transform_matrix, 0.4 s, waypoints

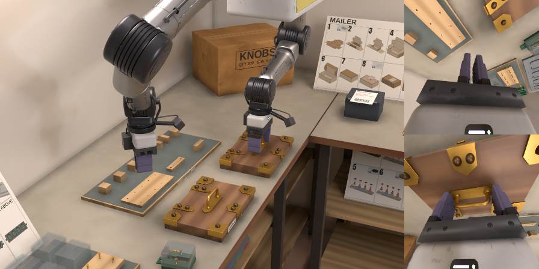R 65 -52 851, 0 0 -100, -6 100 0, 76. L 200 383 948, 0 0 -100, -71 71 0, 9. Base. Camera -539 1464 1648, 42 -80 -43, -89 -46 -1
right matrix: -0.998 -0.065 -0.004 0.065 -0.065 0.998 -0.003 -0.052 0.004 -0.002 -1.000 0.851; gripper: 0.076
left matrix: -0.706 -0.708 -0.003 0.200 -0.708 0.706 -0.001 0.383 0.003 0.001 -1.000 0.948; gripper: 0.009
base: 0.000 0.000 0.000

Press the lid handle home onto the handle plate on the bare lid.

right matrix: -0.999 -0.052 -0.006 0.063 -0.052 0.999 0.002 -0.054 0.006 0.002 -1.000 0.897; gripper: 0.094
left matrix: -0.706 -0.708 -0.003 0.200 -0.708 0.706 -0.001 0.383 0.003 0.001 -1.000 0.947; gripper: 0.047
base: 0.000 0.000 -0.001
